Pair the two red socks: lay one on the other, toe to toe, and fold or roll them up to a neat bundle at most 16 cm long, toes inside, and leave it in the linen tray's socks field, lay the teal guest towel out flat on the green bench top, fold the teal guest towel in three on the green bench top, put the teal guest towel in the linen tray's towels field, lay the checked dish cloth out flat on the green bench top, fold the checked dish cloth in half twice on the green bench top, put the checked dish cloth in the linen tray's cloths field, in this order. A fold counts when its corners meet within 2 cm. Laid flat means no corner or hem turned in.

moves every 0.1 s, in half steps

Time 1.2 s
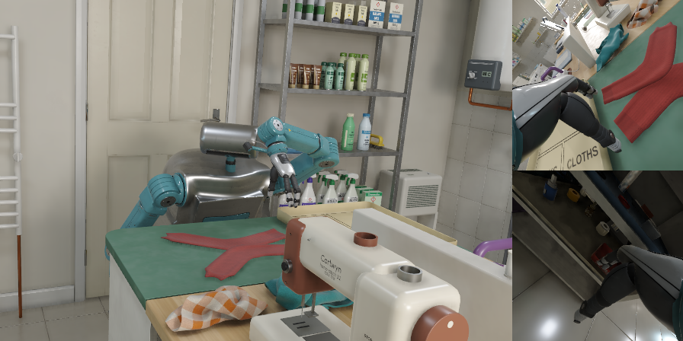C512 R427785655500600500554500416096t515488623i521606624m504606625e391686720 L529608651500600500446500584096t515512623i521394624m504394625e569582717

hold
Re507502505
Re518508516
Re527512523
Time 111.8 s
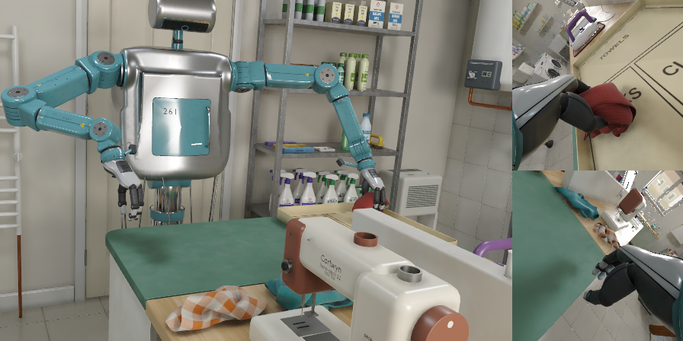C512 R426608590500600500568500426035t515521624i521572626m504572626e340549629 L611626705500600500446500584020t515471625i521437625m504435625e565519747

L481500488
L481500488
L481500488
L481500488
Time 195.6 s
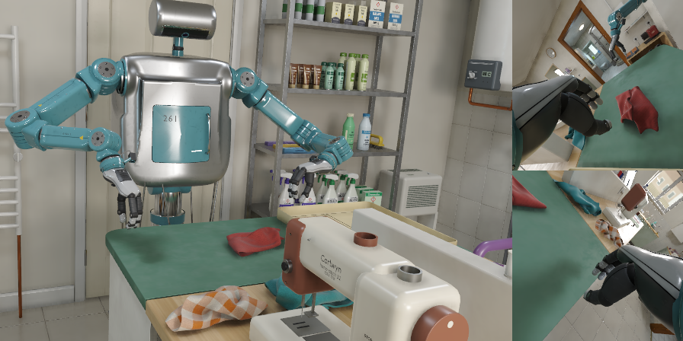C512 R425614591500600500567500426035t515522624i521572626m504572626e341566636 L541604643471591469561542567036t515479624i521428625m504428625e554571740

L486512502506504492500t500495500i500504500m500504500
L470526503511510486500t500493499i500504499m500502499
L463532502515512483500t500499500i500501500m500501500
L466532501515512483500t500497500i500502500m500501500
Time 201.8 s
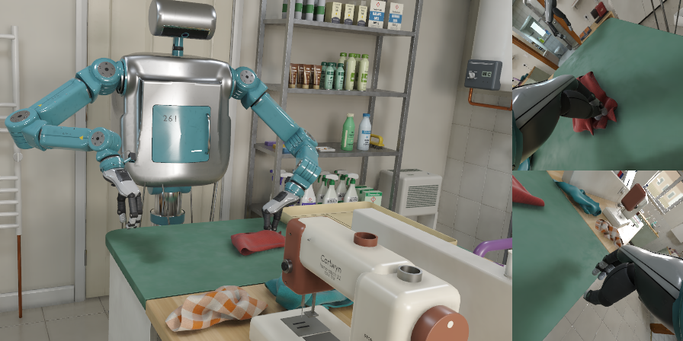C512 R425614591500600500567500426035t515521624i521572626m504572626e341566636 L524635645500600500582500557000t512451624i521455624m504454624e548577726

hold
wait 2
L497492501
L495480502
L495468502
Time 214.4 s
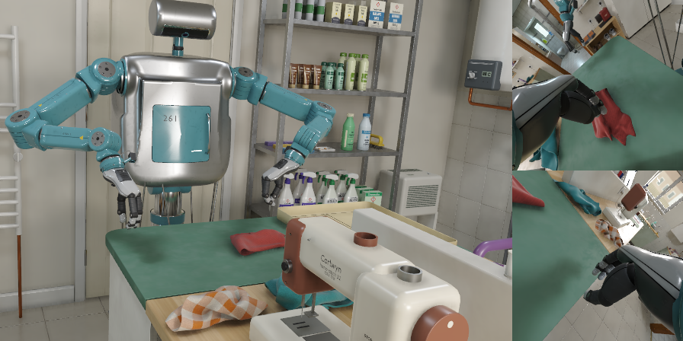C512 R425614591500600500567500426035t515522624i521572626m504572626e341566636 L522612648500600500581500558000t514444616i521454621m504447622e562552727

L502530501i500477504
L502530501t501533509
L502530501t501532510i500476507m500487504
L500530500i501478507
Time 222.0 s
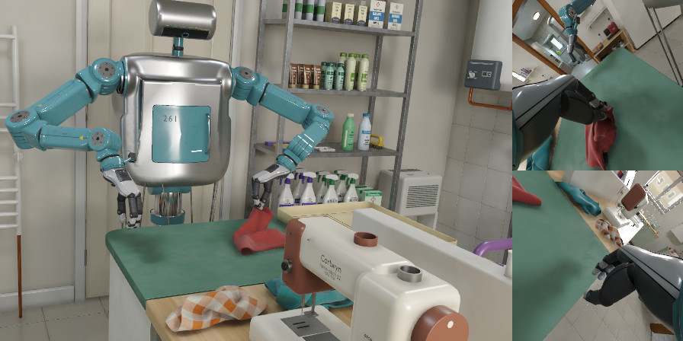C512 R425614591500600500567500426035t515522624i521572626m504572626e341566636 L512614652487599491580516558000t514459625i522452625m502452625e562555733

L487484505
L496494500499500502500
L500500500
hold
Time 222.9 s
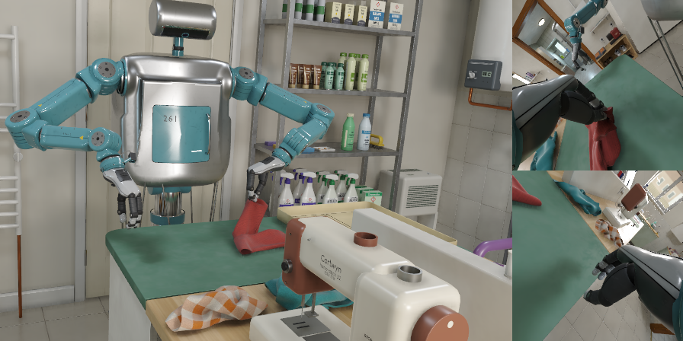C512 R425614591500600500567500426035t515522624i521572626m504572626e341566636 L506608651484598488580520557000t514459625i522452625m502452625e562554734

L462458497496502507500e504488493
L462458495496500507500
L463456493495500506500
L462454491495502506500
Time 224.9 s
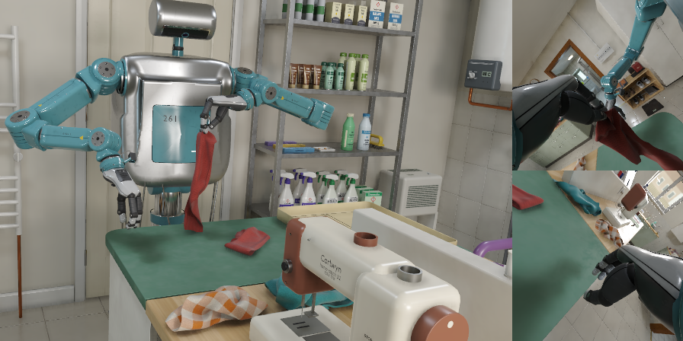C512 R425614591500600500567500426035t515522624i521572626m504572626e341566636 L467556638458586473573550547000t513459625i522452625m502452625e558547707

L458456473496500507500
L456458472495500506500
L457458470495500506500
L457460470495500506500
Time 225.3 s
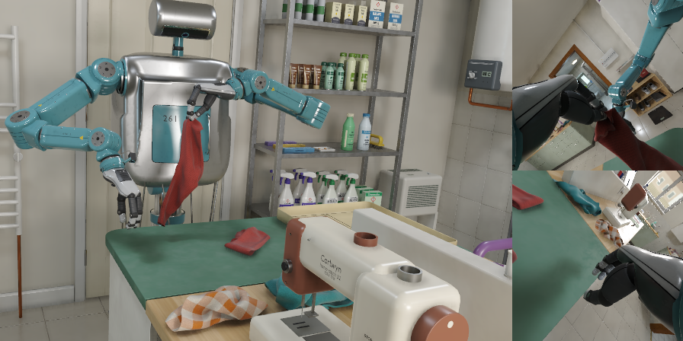C512 R425614591500600500567500426035t515521624i521572626m504572626e341566636 L458546631453583471571555545000t513459625i522452625m502452625e552545697

L456462472495500506500
L454464471496500507500
L452462470496500507500
L450464469495500506500
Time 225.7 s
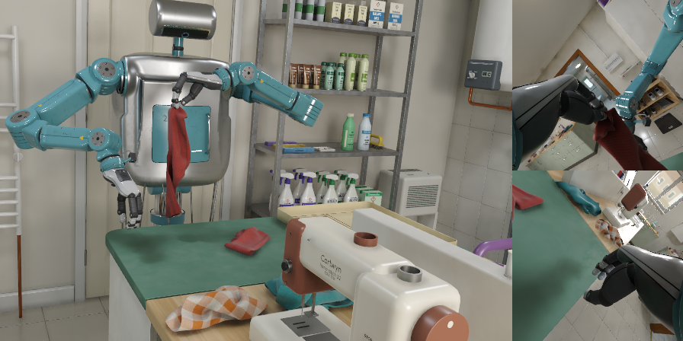C512 R425614591500600500567500426035t515521624i521572626m504572626e341566636 L447538625450580469568559543000t513459625i522452625m502452625e545542687

L452466470495498506500e466480461
L469480481
L490492493
hold
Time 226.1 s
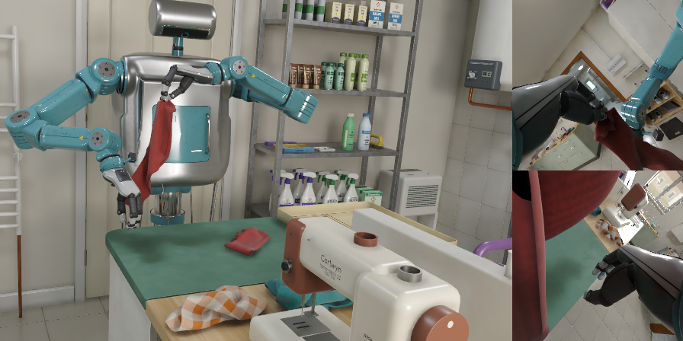C512 R425614591500600500567500426035t515521624i521572626m504572626e341566636 L442535622448579467566562543000t513459625i522452625m502452625e540539681

hold
hold
hold
hold
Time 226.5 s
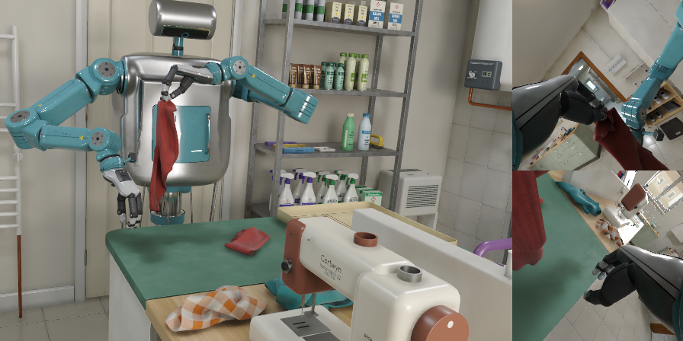C512 R425614591500600500567500426035t515521624i521572626m504572626e341566636 L442535622448579467566562543000t513459625i522452625m502452625e540540682

hold
hold
hold
hold
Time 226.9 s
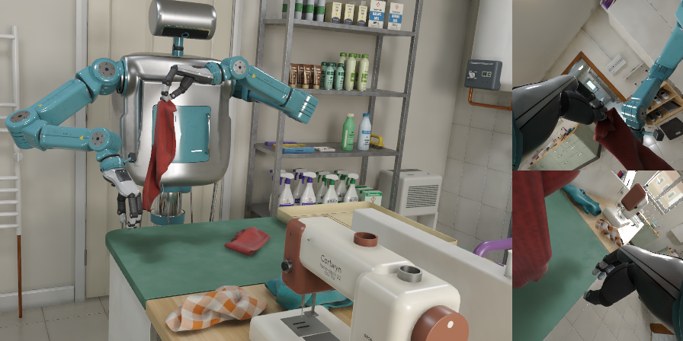C512 R425614591500600500567500426035t515522624i521572626m504572626e341566636 L442535622448579467566562543000t513459625i522452625m502452625e540540682

hold
hold
hold
hold
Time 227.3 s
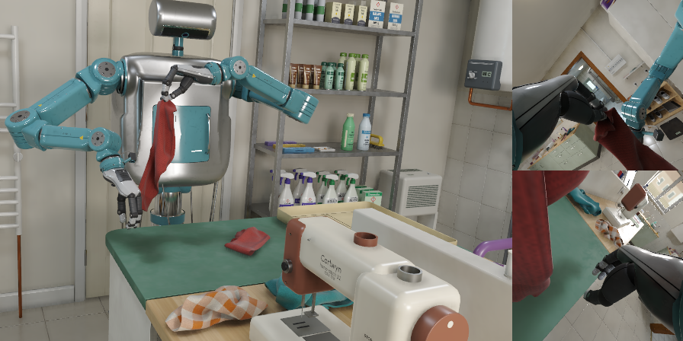C512 R425614591500600500567500426035t515522624i521572626m504572626e341566636 L442535622448579467566562543000t513459625i522452625m502452625e540540682

hold
hold
hold
hold
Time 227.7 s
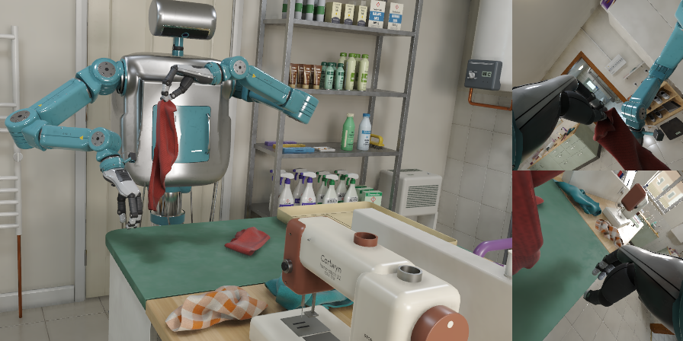C512 R425614591500600500567500426035t515522624i521572626m504572626e341566636 L442535622448579467566562543000t513459625i522452625m502452625e540540682

hold
hold
hold
hold
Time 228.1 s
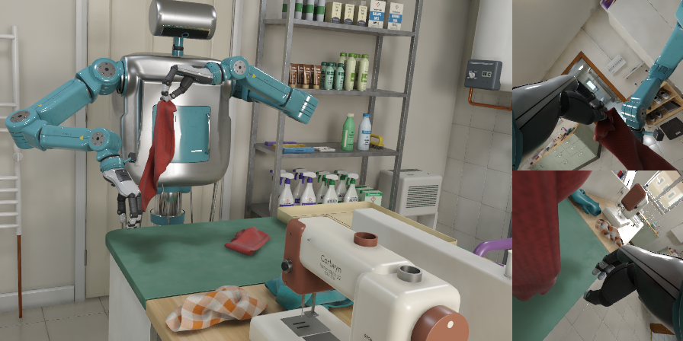C512 R425614591500600500567500426035t515521624i521572626m504572626e341566636 L442535622448579467566562543000t513459625i522452625m502452625e540540682

hold
hold
hold
hold
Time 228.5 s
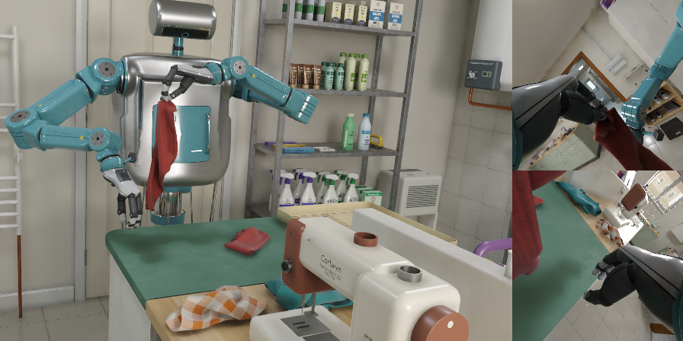C512 R425614591500600500567500426035t515521624i521572626m504572626e341566636 L442535622448579467566562543000t513459625i522452625m502452625e540540682

hold
hold
hold
hold
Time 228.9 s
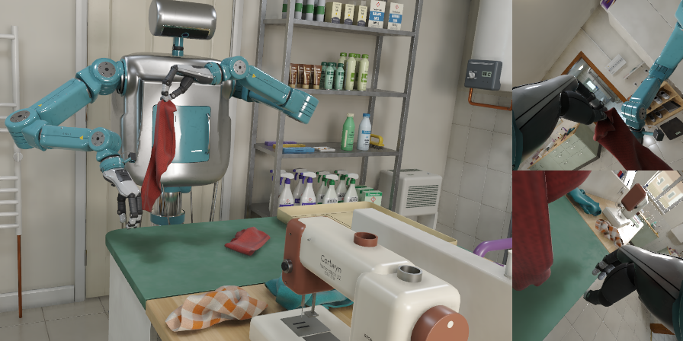C512 R425614591500600500567500426035t515522624i521572626m504572626e341566636 L442535622448579467566562543000t513459625i522452625m502452625e540540682

hold
hold
hold
hold
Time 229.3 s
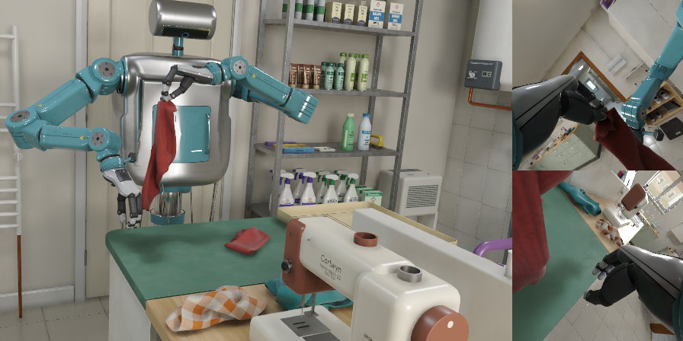C512 R425614591500600500567500426035t515521624i521572626m504572626e341566636 L442535622448579467566562543000t513459625i522452625m502452625e540540682

hold
hold
hold
hold
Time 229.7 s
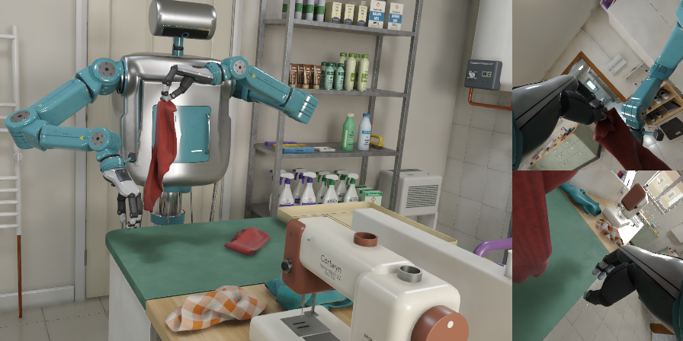C512 R425614591500600500567500426035t515521624i521572626m504572626e341566636 L442535622448579467566562543000t513459625i522452625m502452625e540540682

hold
hold
hold
hold
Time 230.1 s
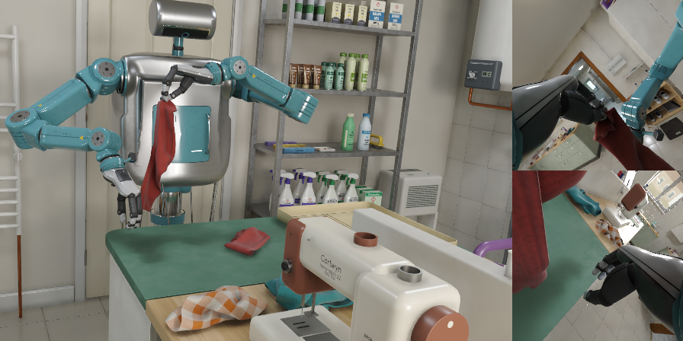C512 R425614591500600500567500426035t515521624i521572626m504572626e341566636 L442535622448579467566562543000t513459625i522452625m502452625e540540682

hold
hold
hold
hold
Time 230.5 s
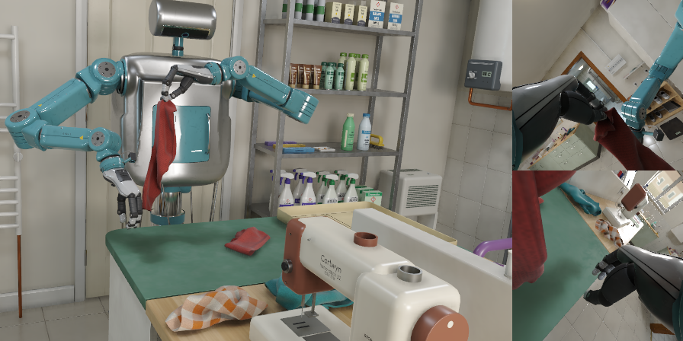C512 R425614591500600500567500426035t515521624i521572626m504572626e341566636 L442535622448579467566562543000t513459625i522452625m502452625e540540682

hold
hold
hold
hold
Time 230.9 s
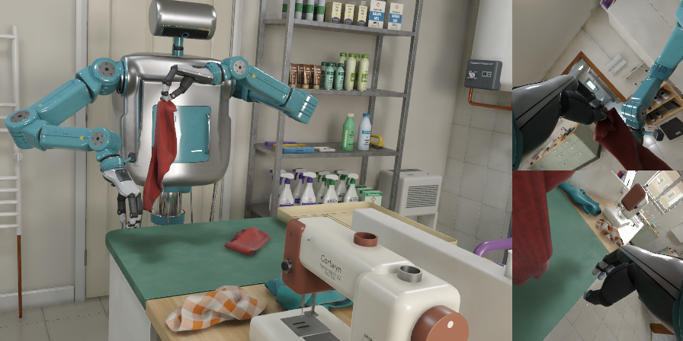C512 R425614591500600500567500426035t515522624i521572626m504572626e341566636 L442535622448579467566562543000t513459625i522452625m502452625e540540682

hold
hold
hold
hold
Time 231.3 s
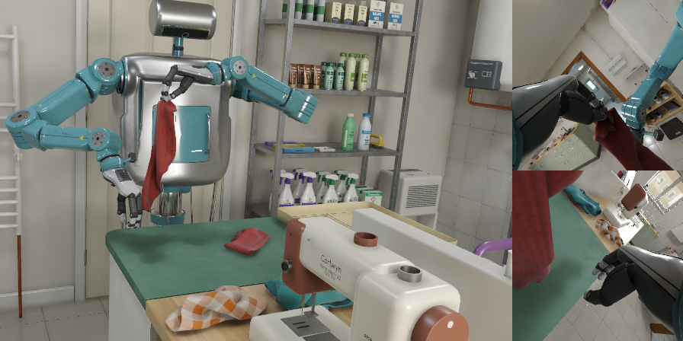C512 R425614591500600500567500426035t515522624i521572626m504572626e341566636 L442535622448579467566562543000t513459625i522452625m502452625e540540682

hold
hold
hold
hold
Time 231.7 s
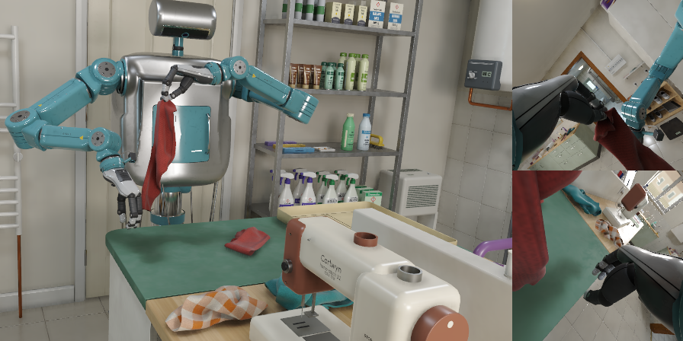C512 R425614591500600500567500426035t515522624i521572626m504572626e341566636 L442535622448579467566562543000t513459625i522452625m502452625e540540682

hold
hold
hold
hold
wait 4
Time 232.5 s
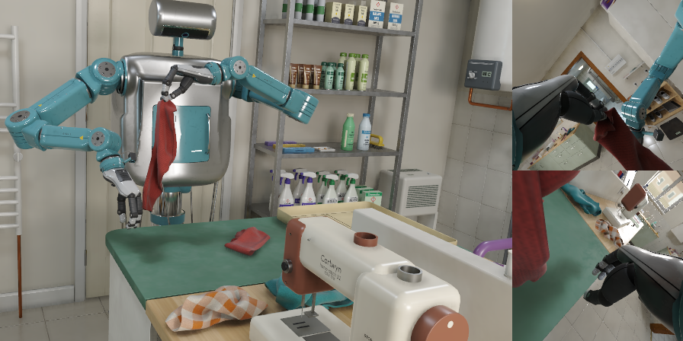C512 R425614591500600500567500426035t515521624i521572626m504572626e341566636 L442535622448579467566562543000t513459625i522452625m502452625e540540682

hold
hold
hold
hold
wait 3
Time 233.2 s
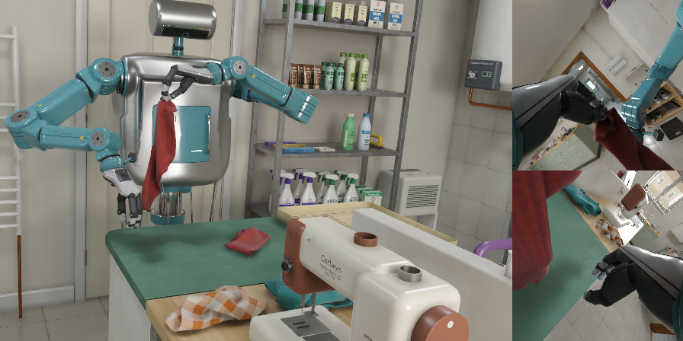C512 R425614591500600500567500426035t515522624i521572626m504572626e341566636 L442535622448579467566562543000t513459625i522452625m502452625e540540682

R460492491500494500500 L512496499500494500500
R422482482500490500500 L522492495500486500500
R402478477500488500500 L525490494500482500500
R402478477500488500500 L523492494500482500500
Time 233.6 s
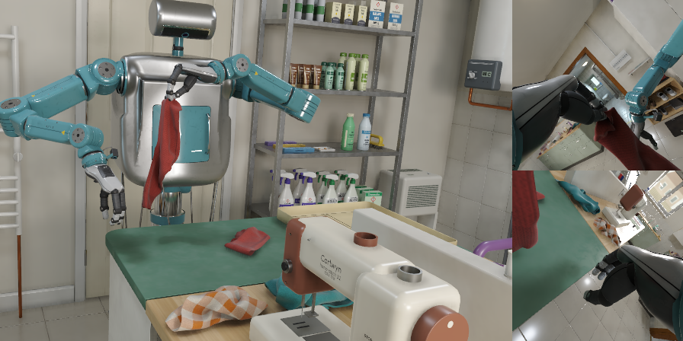C512 R412612588500600500571500430035t515522624i521572626m504572626e331556639 L446533621451579463563562548000t513459625i522452625m502452624e542539683

R409482476500488500500 L525494490500484500500
R422486478500488500500 L523494485500484500500
R438488485500488500500 L521496479500482500500
R455486492500488500500 L520498477500482500500
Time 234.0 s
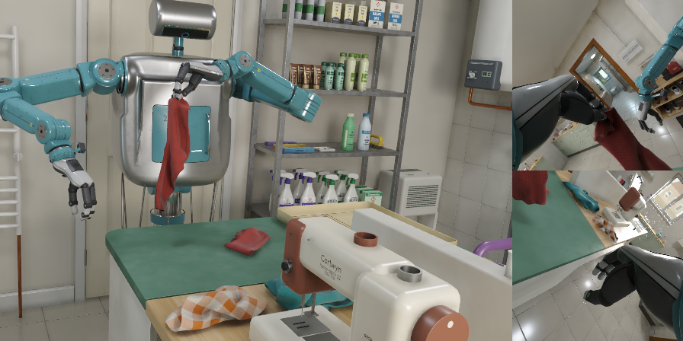C512 R395608584500600500577500436035t515522624i521572626m504572626e322543644 L451532617456579457556562556000t514459625i522452625m502452624e543539684

R468488498500492500500 L518500471500482500500
R478492500502496501500 L519500465500480500500
R483496503502498501500 L519502456500478500500
R484496506500498500500 L519504447500478500500
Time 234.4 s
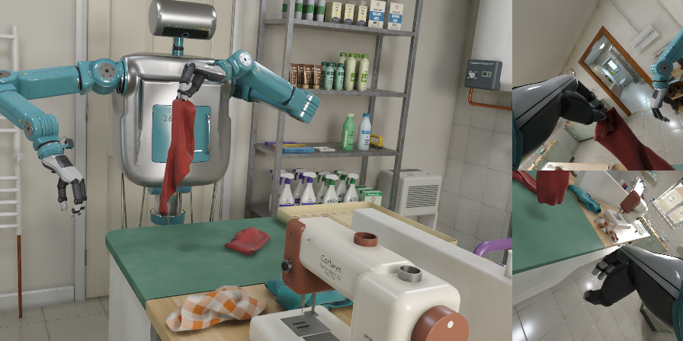C512 R390606584500600500580500440035t515522624i521572626m504572626e320539646 L455532611462579452549561562000t514459625i522452625m502452624e542539683

R487496505500498500500 L520506436500480500500
R488494503500498500500 L521506430498480499500
R488494501500498500500 L521506426498480499500
R488496501500498500500 L520508423500480500500e469494476
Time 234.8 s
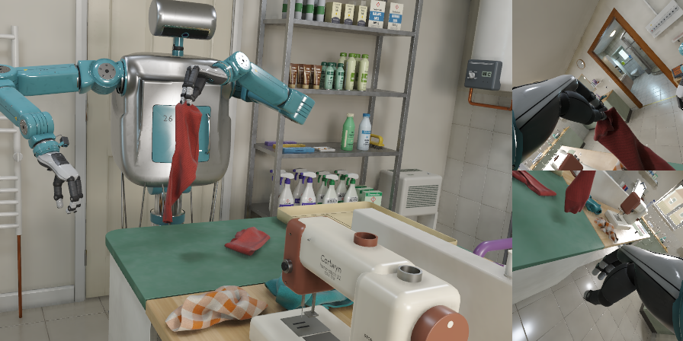C512 R387605585500600500581500441035t515522624i521572626m504572626e318535647 L459533596469579447539562569000t514459625i522452625m502452624e536540678

R488494501500498500500 L521510421500480500500
R489494504500496500500 L522510419498478499500
R489496504 L520512418498478499500
R490498502 L517512419498480499500
